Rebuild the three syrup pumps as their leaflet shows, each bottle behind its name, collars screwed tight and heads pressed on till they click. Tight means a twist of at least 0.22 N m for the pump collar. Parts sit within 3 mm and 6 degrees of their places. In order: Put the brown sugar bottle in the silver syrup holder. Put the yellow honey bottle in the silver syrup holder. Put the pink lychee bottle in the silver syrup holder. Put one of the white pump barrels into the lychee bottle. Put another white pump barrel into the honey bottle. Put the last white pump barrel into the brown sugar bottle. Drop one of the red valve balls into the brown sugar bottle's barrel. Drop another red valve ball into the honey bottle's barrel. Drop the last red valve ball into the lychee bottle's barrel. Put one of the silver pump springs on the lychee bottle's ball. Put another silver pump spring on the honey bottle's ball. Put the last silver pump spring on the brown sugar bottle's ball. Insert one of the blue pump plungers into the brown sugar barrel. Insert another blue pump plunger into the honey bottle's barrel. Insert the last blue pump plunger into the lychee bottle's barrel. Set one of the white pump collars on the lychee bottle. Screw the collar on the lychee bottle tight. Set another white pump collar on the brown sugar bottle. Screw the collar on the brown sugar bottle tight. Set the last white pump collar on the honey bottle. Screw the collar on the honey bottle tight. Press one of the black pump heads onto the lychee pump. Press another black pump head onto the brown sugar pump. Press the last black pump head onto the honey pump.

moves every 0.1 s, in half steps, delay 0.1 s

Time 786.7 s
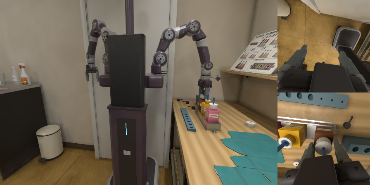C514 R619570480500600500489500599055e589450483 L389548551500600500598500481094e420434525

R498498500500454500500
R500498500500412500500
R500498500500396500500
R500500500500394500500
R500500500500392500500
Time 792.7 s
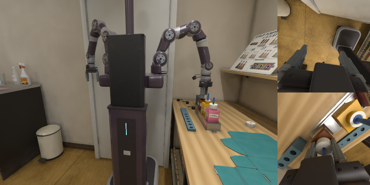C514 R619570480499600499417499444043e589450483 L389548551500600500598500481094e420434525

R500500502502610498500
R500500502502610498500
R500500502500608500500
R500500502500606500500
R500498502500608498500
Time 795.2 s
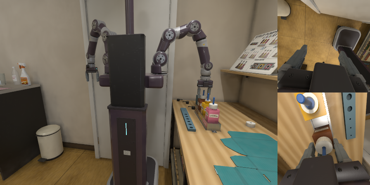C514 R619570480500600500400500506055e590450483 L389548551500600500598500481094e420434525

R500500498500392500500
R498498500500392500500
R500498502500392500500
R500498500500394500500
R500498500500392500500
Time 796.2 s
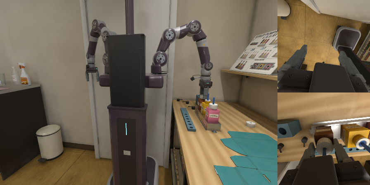C514 R619570480500600500490500401055e590450483 L389548551500600500598500481094e420434525

R500498500500476500500
R500498500500432500500
R500500500500402500500
R500500500500392500500
R498498500500390500500
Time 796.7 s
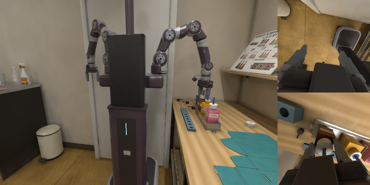C514 R619570480500600500553500415055e590450483 L389548551500600500598500481094e420434525

R498498500500392498500
R498500500500392498500
R500500500500392500500
R500500500500394500500
R500498500500394500500
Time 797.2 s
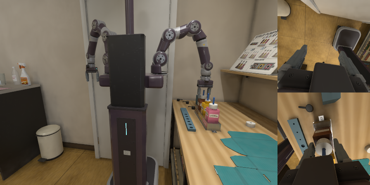C514 R619570480500600501600500503055e590450483 L389548551500600500598500481094e420434525

R498498500500392500500
R500498500500392498500
R500498500500392498500
R500498500500390500500
R498500500500418500500
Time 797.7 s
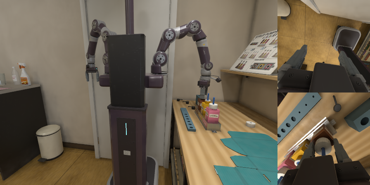C514 R619570480500600500547500588055e589450483 L389548551500600500598500481094e420434525

R500500500500464500500
R500498500500492500500
hold
R498498500500502500480
hold
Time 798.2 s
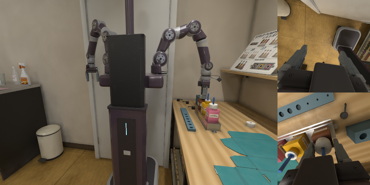C514 R619570480500600500532500595042e589450483 L389548551500600500598500481094e420434525

R500500500500500500500
hold
R500500500500524500500
R500500500500570500490
R500500500500600500500
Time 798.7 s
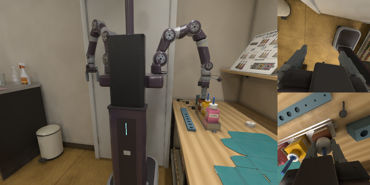C514 R619570480500600500555500584042e589450483 L389548551500600500598500481094e420434525

R500500502500606500500
R498500502500606500500
R498500502500608500500
R498500502500608502500
R500500502502608502500
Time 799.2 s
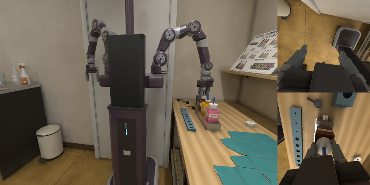C514 R619570480500600499600500495042e589450483 L389548551500600500598500481094e420434525

R498502502502608500500
R498500502502608500500
R500500502502608502500
R501500504502608502500
R499500504502608500500
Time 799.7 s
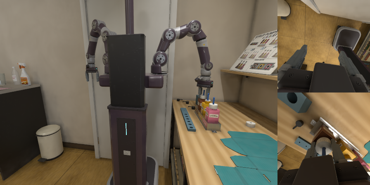C514 R619570480500600499546499411042e590450483 L389548551500600500598500481094e420434525

R499500504502608500500
R498500502504606499500
R500500502504606499500
R500500502504608499500
R501500504502608500500
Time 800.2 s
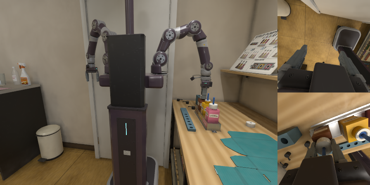C514 R619571480500600499447499415042e590450483 L389548551500600500598500481094e420434525

R501500504502608500500
R500500502502608498500
R500500502502608498500
R501500504502608498500
R501500504502608498500
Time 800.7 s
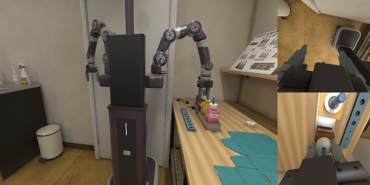C514 R619571480499600499401500514042e590450483 L389548551500600500598500481094e420434525

R500500502502608498500
R500500502502608500500
R500500502500608500500
R498500502500606500500
R498500500500608500500
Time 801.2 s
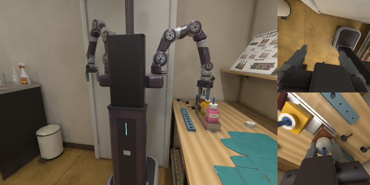C514 R619571480500600500453500588042e590450483 L389548551500600500598500481094e420434525

R498500500502582500515
R498500502500540500513
R498500502
hold
R498498500500474500500
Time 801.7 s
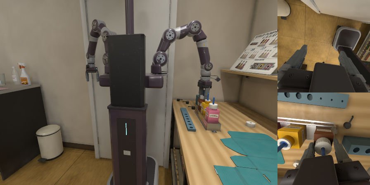C514 R619571480500600500490500599055e590450483 L389548551500600500598500481094e420434525

R498498500500430500500
R500500500500402500500
R500500500500394500500
R500498500500394500500
R500498500500394500500
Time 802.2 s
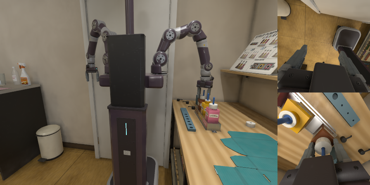C514 R619571480500600500417500556055e590450483 L389548551500600500598500481094e420434525

R500498500500394500500
R498498500500392500500
R500498500500392502500
R500500500500396502500
R500500498500396500500
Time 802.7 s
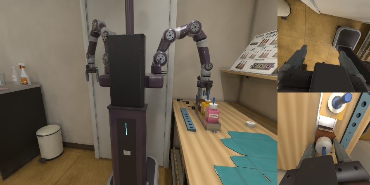C514 R619571480500600500409500458055e590450483 L389548551500600500598500481094e420434525

R498498498500394500500
R498498500500394500500
R500498502500394500500
R500500502500418500500
R500500500500462500500
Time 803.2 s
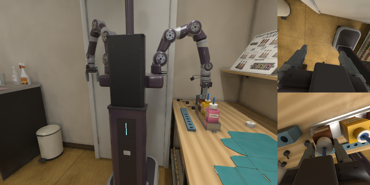C514 R619571480500600500482500402055e590450483 L389548551500600500598500481094e420434525

hold
hold
R498498500500502500482
hold
hold
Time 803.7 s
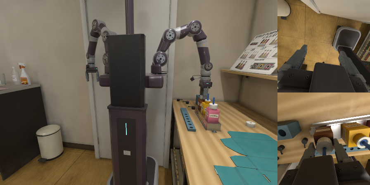C514 R619571480500600500485500401043e590450483 L389548551500600500598500481094e420434525

hold
R500500500500506500500
R500500500500540500500
R500500500500578500490
R500500500500594500500
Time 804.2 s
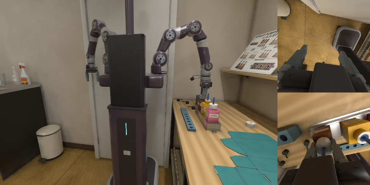C514 R619571480500600500456500410043e590450483 L389548551500600500598500481094e420434525

R500500500500594500500
R500500500500596500500
R500500500500596500500
R500500500500594500500
R498500500500596500500
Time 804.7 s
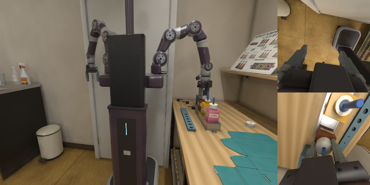C514 R619571480500600500402500481043e590450483 L389548551500600500598500481094e420434525

R498500500500596500500
R500500500502596502500
R500500502502600500500
R500500502500598500500
R498500500500598500490
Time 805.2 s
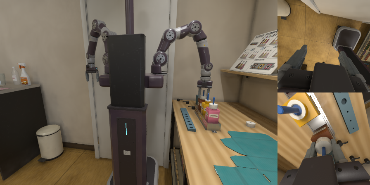C514 R619571480500600500425500566043e591450483 L389548551500600500598500481094e420434525

R498498500500594500500
R496498501500560502500
R496498501500522502490
R496500501500506500490
R496498501500502500490
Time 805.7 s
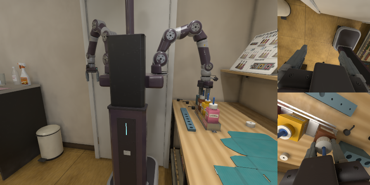C514 R619571480500600500460500592043e591450483 L389548551500600500598500481094e420434525

hold
hold
hold
R496498501500518502500
R496498501500530502500
R496498503500522500500
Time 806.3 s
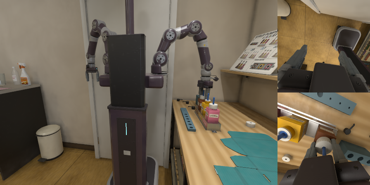C514 R619571480500600500470500595043e591450483 L389548551500600500598500481094e420434525

hold
hold
R498500502500502502514
R498500502500502502513
hold
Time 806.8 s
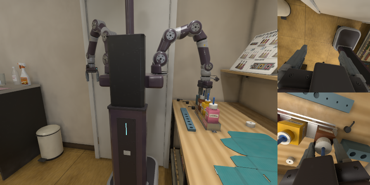C514 R619571480500600500473500596056e591450483 L389548551500600500598500481094e420434525

R498498500
R500494500
R500480500
R502466500
R506466501502500498500
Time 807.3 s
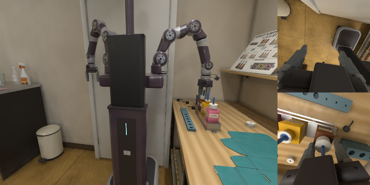C514 R619567480500600500474500596056e589448483 L389548551500600500598500481094e420434525

R515472501501500496500
R540478496502500491500
R565484489504500487506
R576498471504498481500
R578514452507496476500
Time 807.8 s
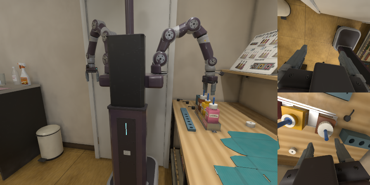C514 R632563477510599503473500596062e589447481 L389548551500600500598500481094e420434525

R571528437509494472500
R557538427508494470500
R549542421508494470500
R546542422507492472500
R546544424507492474500
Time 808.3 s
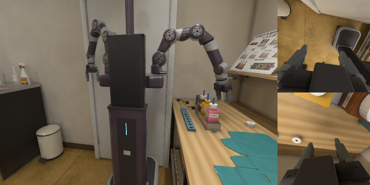C514 R649573458534593513467499594062e591464466 L389548551500600500598500481094e420434525

R546544426506494476500
R546542424503494485500
R544540426501492494500
R546538432499494496500
R545534440500496498500
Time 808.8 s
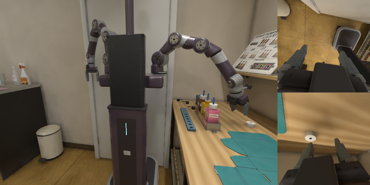C514 R662585437542588519460499592062e596485452 L389548551500600500598500481094e420434525

R536524456
R525514473498500498500
R512504487
hold
R500498500
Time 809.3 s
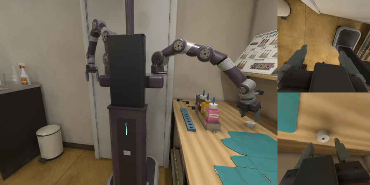C514 R668589430542588520459499591062e599493448 L389548551500600500598500481094e420434525

hold
hold
R511514506
R525532511
R525542513
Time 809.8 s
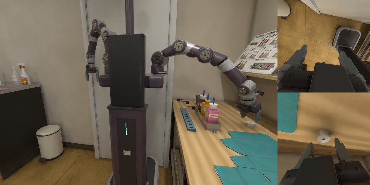C514 R671593431542588520459499591062e600498448 L389548551500600500598500481094e420434525

R520540508
R513530506
R507518505
R503510504
hold
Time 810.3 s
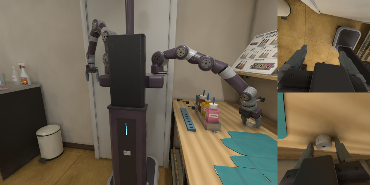C514 R674600433542588520459499591062e602507449 L389548551500600500598500481094e420434525

hold
R498498502500500498468
hold
R498498500500500500500
hold
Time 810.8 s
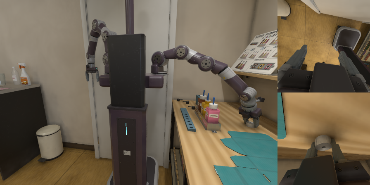C514 R674600433543588519459500591042e602507449 L389548551500600500598500481094e420434525

R498494502
R493484504500498500500
R485472507500496500500
R466456513500488500500
R445444519500480500500
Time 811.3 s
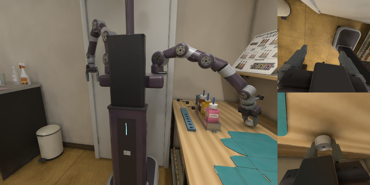C514 R671595434542588521455500589042e600499449 L389548551500600500598500481094e420434525

R429434522500472502500
R419430524500466502500
R421430524500462502500e458432502
R427432521503462504500e462438502 Le502504498
R430434518503462504500
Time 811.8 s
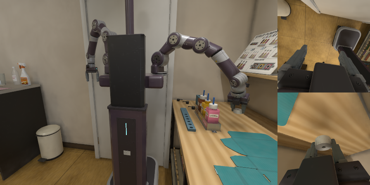C514 R651576440535588532431501572042e590478450 L389548551500600500598500481094e420435525

R432434516500462502500
R428436516500460502500
R422434516501460504500e468438502 Le500502500
R418432518501462504500
R414434521502464502500
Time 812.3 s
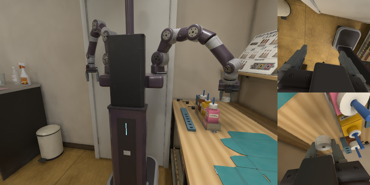C514 R630558444521588541410501543042e579460452 L389548551500600500598500481094e421435525

R413444525503466504500
R418454529501470504500
R438470527500478502500
R457482521500486502500
R478492513
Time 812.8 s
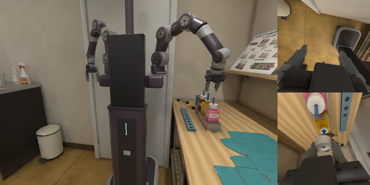C514 R611548450511588545402501521042e570447456 L389548551500600500598500481094e421435525

hold
hold
hold
R507510517
R515518534
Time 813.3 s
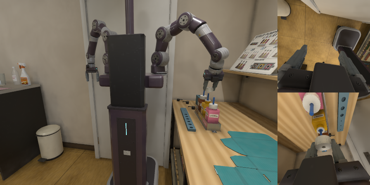C514 R611549452510588546402500520042e571447457 L389548551500600500598500481094e421435525

R516520538
R514520530
R510524518
R503526505
R500524500
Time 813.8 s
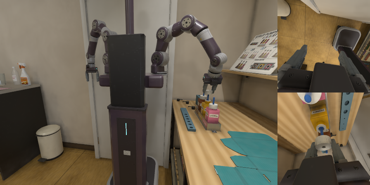C514 R615555458510588546402500521042e575451458 L389548551500600500598500481094e421435525

R498522502
R498520502500500500500
R500516502
R500508502
hold
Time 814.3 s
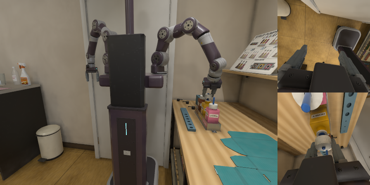C514 R615561458510588546402500521042e577454457 L389548551500600500598500481094e421435525

hold
R500514500
R500528498
R498530500
R498524500500500500516
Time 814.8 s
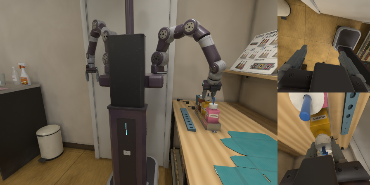C514 R614565458509588546402500520042e578457455 L389548551500600500598500481094e421435525

R498514500
R498508502
hold
R500498500496500501500
R500500498486500503500
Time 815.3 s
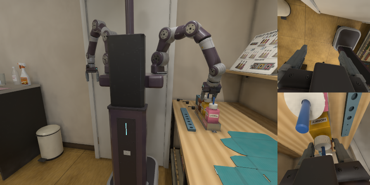C514 R614567458509589545402500520058e579458455 L389548551500600500598500481094e421435525

R498502498475500505500
R497504496469500506500
R499504496469500506500
R499502494469500506500
R499500494469500506500
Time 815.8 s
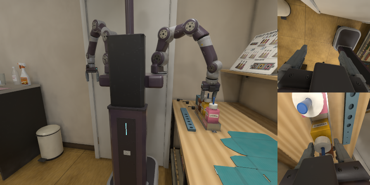C514 R614568457504598520402500520058e580453463 L389548551500600500598500481094e421435525

R499502496469500506500
R499502496471492506500
R500500498482456502500
R502498500494420499500
R500498500498402500500
